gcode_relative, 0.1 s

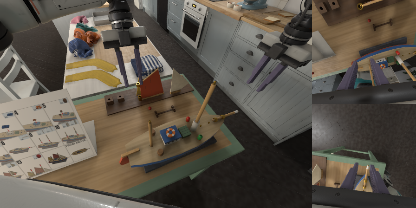R 573 -304 238, 1 1 -100, -85 -52 -1, 36. L 481 149 264, -38 -18 -91, 37 -93 3, 40. Base. Head 9 51. Camera 145 13 572, 62 10 -77, 16 -99 0

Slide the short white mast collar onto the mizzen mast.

T2 G91 G1 X3.0 Y18.6 Z-0.7 A0.0 B-0.9 C-3.7 S39.8
